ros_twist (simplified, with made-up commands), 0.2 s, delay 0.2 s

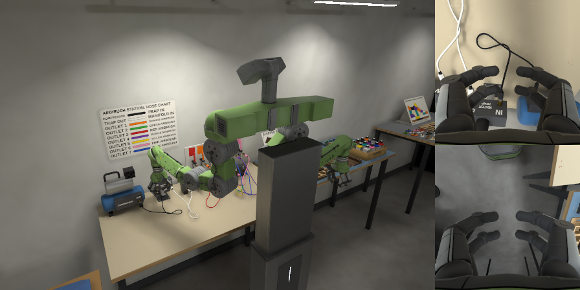R 17 -512 195, 0 0 -100, 100 -8 0, 25, tips 18 -21 131, 18 21 130, -18 21 131, -18 -21 131. L 517 365 148, 1 0 -100, -9 100 0, 25, tips 19 20 130, 18 -21 131, -18 -21 131, -18 20 131. Base. Camera -776 668 982, 81 -43 -39, -48 -88 -3

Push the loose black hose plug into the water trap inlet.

right_twist: {linear: {x: 0.000, y: 0.000, z: 0.000}, angular: {x: 0.00, y: 0.00, z: 0.00}}
right_gripper: {position: 0.025}
right_thumb: {thumb_x: 0.000, thumb_y: 0.000, thumb_z: 0.000}
right_index: {index_x: 0.000, index_y: 0.000, index_z: 0.000}
right_middle: {middle_x: 0.000, middle_y: 0.000, middle_z: 0.000}
right_ring: {ring_x: 0.000, ring_y: 0.000, ring_z: 0.000}
left_twist: {linear: {x: -0.210, y: 0.145, z: 0.032}, angular: {x: 0.00, y: -0.01, z: 0.61}}
left_gripper: {position: 0.025}
left_thumb: {thumb_x: 0.000, thumb_y: 0.000, thumb_z: 0.000}
left_index: {index_x: 0.000, index_y: 0.000, index_z: 0.000}
left_middle: {middle_x: 0.000, middle_y: 0.000, middle_z: 0.000}
left_ring: {ring_x: 0.000, ring_y: 0.000, ring_z: 0.000}
cmd_vel: {linear: {x: 0.000, y: 0.000}, angular: {z: 0.00}}
